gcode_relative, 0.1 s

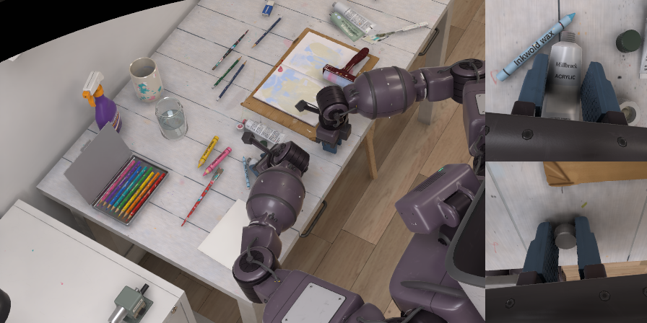R 637 -325 15, 1 0 -100, 7 -100 0, 21. L 764 -169 27, 65 -12 -75, -16 -99 2, 35. Camera 46 740 1683, 38 -44 -81, -84 -53 -10

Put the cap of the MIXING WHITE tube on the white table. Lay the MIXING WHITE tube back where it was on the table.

T1 G91 G1 X0.0 Y0.0 Z0.0 A0.0 B0.0 C0.0 S18.5
T2 G91 G1 X0.0 Y0.0 Z0.0 A0.0 B0.0 C0.0 S33.5
